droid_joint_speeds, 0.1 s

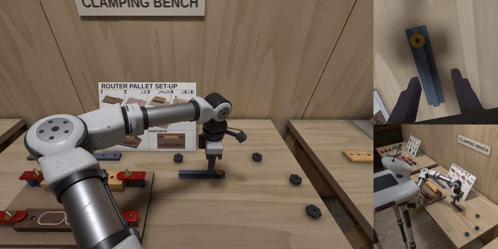R joints -47 106 90 113 76 84 25, 684 -82 99, 0 1 -100, -100 0 0, 42. Torso joints 554. Base. Head 0 37. Camera 257 0 580, 80 0 -60, 0 -100 0

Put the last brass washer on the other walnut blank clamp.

[0.30, -0.10, 0.18, -0.16, 0.14, -0.10, -0.11, 0.62, 0.000, 0.000, 0.000, 0.00, 0.00, 0.00]
